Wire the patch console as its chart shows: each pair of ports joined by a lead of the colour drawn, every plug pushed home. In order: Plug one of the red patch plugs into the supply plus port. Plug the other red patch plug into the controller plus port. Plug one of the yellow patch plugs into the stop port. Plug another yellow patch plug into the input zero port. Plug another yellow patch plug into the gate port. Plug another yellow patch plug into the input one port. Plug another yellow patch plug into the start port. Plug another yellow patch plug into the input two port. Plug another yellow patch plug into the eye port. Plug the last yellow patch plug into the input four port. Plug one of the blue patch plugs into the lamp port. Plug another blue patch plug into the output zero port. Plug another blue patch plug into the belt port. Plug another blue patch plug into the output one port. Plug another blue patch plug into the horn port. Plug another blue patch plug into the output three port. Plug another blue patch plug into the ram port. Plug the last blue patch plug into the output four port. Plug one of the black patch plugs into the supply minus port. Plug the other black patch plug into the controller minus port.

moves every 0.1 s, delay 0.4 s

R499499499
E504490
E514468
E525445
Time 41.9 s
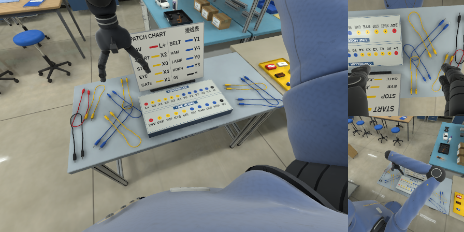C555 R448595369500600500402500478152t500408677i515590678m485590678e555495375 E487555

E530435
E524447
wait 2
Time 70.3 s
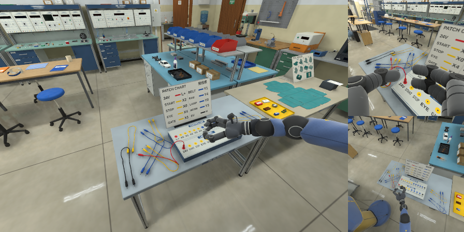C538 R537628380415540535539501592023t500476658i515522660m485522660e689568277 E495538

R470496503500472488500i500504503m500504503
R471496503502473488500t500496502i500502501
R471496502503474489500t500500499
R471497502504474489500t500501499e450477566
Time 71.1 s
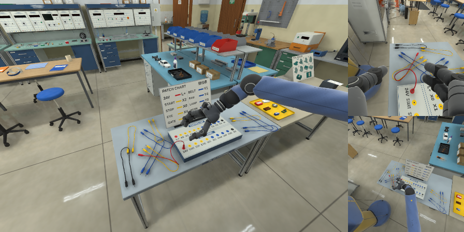C539 R516628381426564478469497595081t500447677i515551678m485550678e665566322 E495538

R470507500509472491500e431463544
R470509499510471492500
R470511499512470493500
R471513499513470494500e428463525
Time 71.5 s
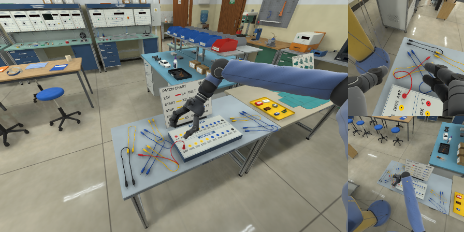C539 R506628382445574461439496579080t500448676i515551678m485550679e641554347 E495538

R471514499513471495500e432465519
R472515499513471497500e439474514
R473516498513471499500e445481510
R472514499513471501500
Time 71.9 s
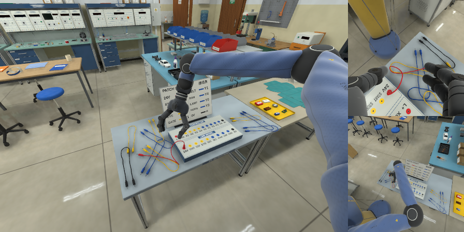C539 R493634382475586455408494540080t500448676i515551678m485550679e611540363 E495538

R472512499512471502500
R472512498512472503500
R473513499512472505500
R474514500511472506500e477495501
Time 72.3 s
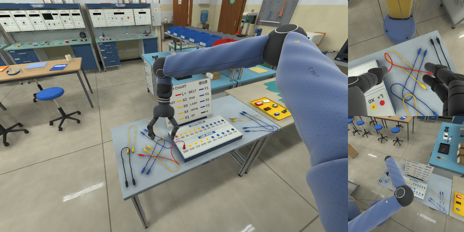C539 R482641382496594465400493495080t500448676i515551678m485550679e585527370 E495538

R473514500510472507500e481497501
R473514500510472509500e488501501
R474515499509472510500e495504501
R475514499507472511500
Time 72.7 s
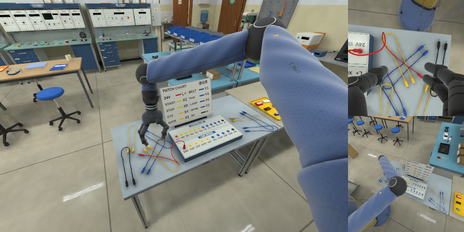C539 R471648383502598481413492452080t500448676i515551678m485550679e569523371 E495538

R475515499505473511500
R478521499504476510500
R482528500503480509500
R488533501501487507500e499525505
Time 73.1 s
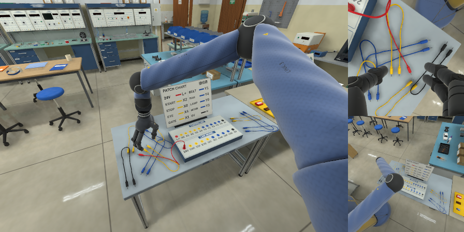C539 R459655383494600494443492418080t500448676i515551678m485550679e562522371 E495538

R493534501501493504500e499526505
R496529499501497503500e498524504
R498521499e501519503
R499510499e501513502
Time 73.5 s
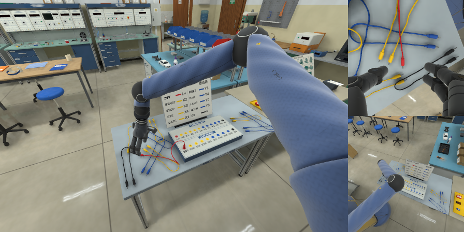C539 R450665384483598495475490404080t500448676i515551678m485550679e560529373 E495538

Re501506501
hold
hold
hold
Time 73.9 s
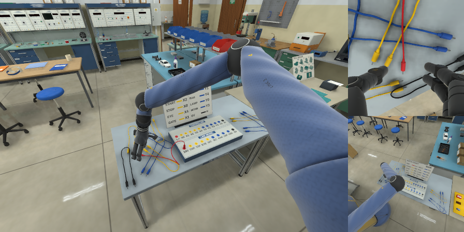C539 R449677384481598494480490403080t500448676i515551678m485550679e559538374 E495538

hold
hold
R500500500
hold
R499499499
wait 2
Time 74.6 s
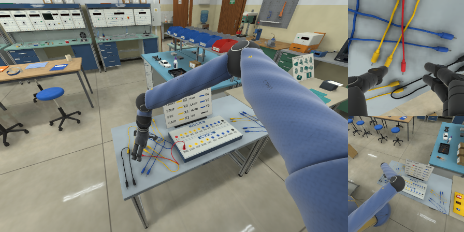C539 R449678384480598494480490403080t500448676i515551678m485550679e559539375 E495538

R500500493499500497500
R501501487498499494500
R500504483497499493500
R500507481496499492500
R499508487497499494500
R500507496
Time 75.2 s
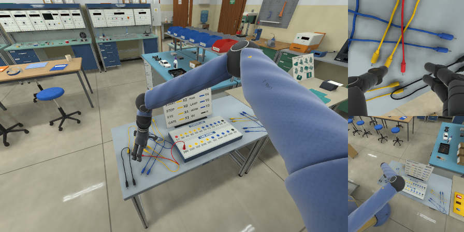C539 R449678383482598494479490403080t500448676i515551678m485550679e558539375 E495538

R501505504500500499500
R502502510e497501500
R502500513e496498499
R503499515e500501500
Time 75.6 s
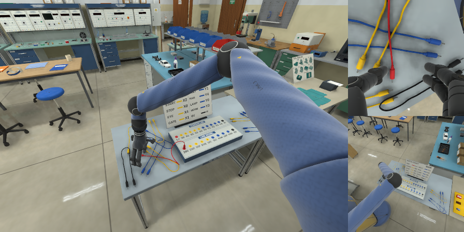C539 R450681377492599489480487403080t500448676i515551678m485550679e550540375 E495538

R502499512e500502500
R501499509e499501500
Re498502500
hold
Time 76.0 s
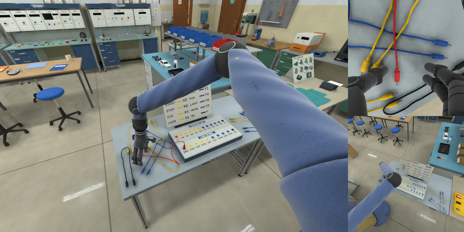C539 R451683381493599489480488403079t500449676i515551678m485550679e548539374 E495538

hold
R500499499
hold
hold
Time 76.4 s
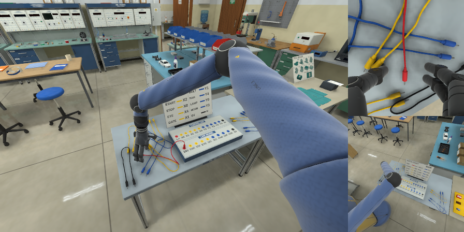C539 R452682385493599489480488403079t500449676i515551678m485550679e549538374 E495538

Rt500499501
Rt500504499i500496500m500496499
Rt500510491i500488488m500488488
Rt500512487i500488488m500488487
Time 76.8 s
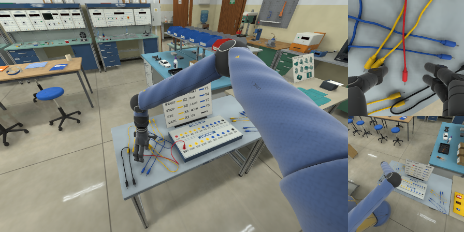C539 R452682385492599489480488403080t500448676i515551678m485550679e549538374 E495538

Rt500513484i500487484m500488484
Rt500510490i500489491m500490491
Ri500490495m500490495
Rt500503498i500491498m500491498
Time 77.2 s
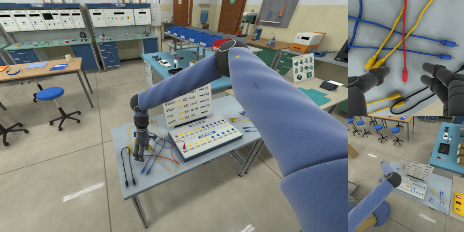C539 R452682385493599489480488403063t500456672i515542672m485541672e549538374 E495538

Rt500502499
Rt500503500i500495500m500495500
Rt500506501i500496500m500496500
hold
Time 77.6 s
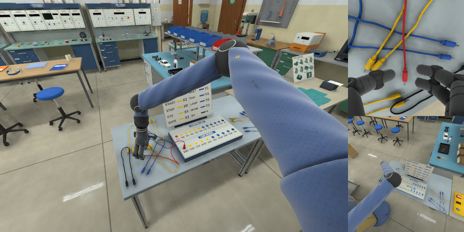C539 R452682385492599489480488403039t500468659i515529661m485529660e549538374 E495538

Rt500505500i500498500m500498500
Rt500504500
Rt500500499i500499500m500499500
Rt500502498i500496499m500496499
